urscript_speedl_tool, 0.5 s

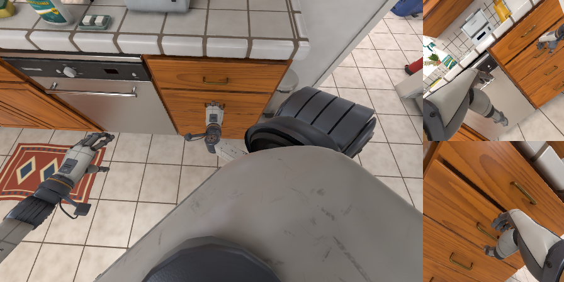R -2 644 404, 2 83 56, 2 -56 83, 48, tips 15 15 124, 21 78 125, 4 78 125, -12 79 122, -27 81 109. L -358 503 157, 10 87 48, -20 49 -85, 96, tips 15 12 123, 21 -106 124, 4 -106 125, -13 -107 122, -28 -104 102. Camera 1281, 0 93 38, 100 0 0

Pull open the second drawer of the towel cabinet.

speedl(in_tool([-0.009, 0.018, 0.030, -0.50, -0.02, 0.03]), a=5) # right
rq_move(127) # right
set_thumb([0.000, 0.000, 0.000]) # right
set_index([0.000, 0.000, 0.000]) # right
set_middle([0.000, 0.000, 0.000]) # right
set_ring([0.000, 0.000, 0.000]) # right
set_little([0.000, 0.000, 0.000]) # right
speedl(in_tool([-0.085, 0.001, -0.031, 0.18, 0.19, 0.28]), a=5) # left
rq_move(0) # left
set_thumb([0.000, 0.000, 0.000]) # left
set_index([0.000, 0.000, 0.000]) # left
set_middle([0.000, 0.000, 0.000]) # left
set_ring([0.000, 0.000, 0.000]) # left
set_little([0.000, 0.000, 0.000]) # left
